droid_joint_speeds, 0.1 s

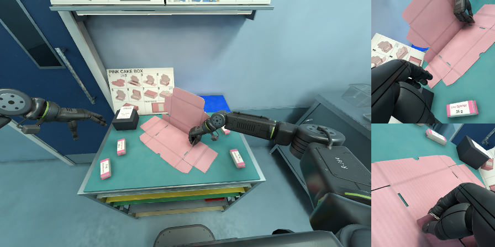R joints 70 42 -90 92 97 -45 -27, 505 -86 908, -11 4 -99, 36 93 0, 0, tips 14 36 104, 17 46 105, 3 43 105, -10 40 99, -22 40 91. L joints 73 81 -66 107 106 -65 -27, 472 328 1089, -1 0 -100, -64 77 1, 81, tips 13 10 103, 17 -90 104, 3 -90 105, -11 -90 102, -24 -88 86. Torso joints 780. Base. Head -5 46. Camera 133 -6 1451, 69 -6 -72, -9 -100 0

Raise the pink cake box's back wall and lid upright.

[-0.06, -0.16, 0.19, -0.42, 0.29, -0.41, -1.25, 0.99, 0.000, 0.000, 0.000, 0.000, 0.000, 0.000, 0.000, 0.000, 0.000, 0.000, 0.000, 0.000, 0.000, 0.000, 0.000, 0.00, 0.00, 0.00, 0.00, 0.00, 0.00, 0.00, 0.00, 0.000, 0.000, 0.000, 0.000, 0.000, 0.000, 0.000, 0.000, 0.000, 0.000, 0.000, 0.000, 0.000, 0.000, 0.000, 0.000, 0.000, 0.000, 0.00, 0.00, 0.00]
